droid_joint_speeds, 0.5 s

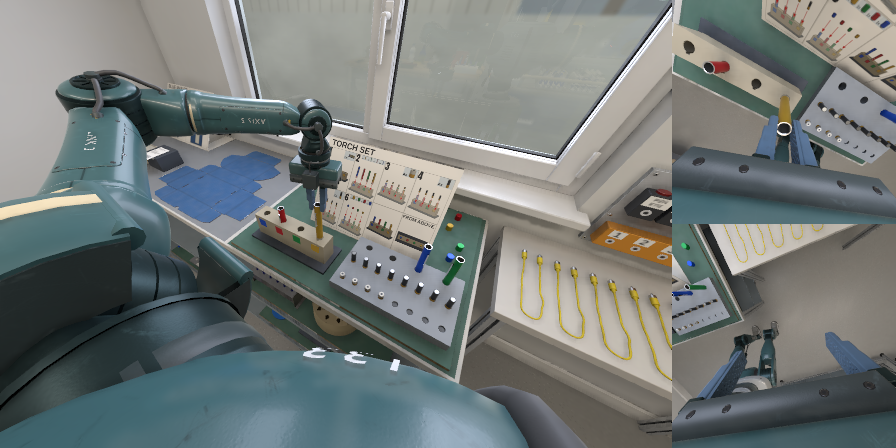R joints -14 131 37 94 -48 102 -153, 380 -336 500, 0 0 -100, 0 -100 0, 110. L joints 116 69 -121 107 -83 82 -123, 417 360 224, -3 0 -100, 38 -93 -1, 18. Torso joints 456. Base. Head 38 44. Camera 94 50 588, 57 44 -70, 61 -79 0

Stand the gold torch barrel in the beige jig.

[0.00, 0.00, 0.00, 0.00, 0.00, 0.00, 0.00, 0.00, -0.25, -0.04, -0.06, -0.03, -0.15, -0.26, 0.03, 0.91, 0.000, 0.000, 0.000, 0.000, 0.00, 0.00]
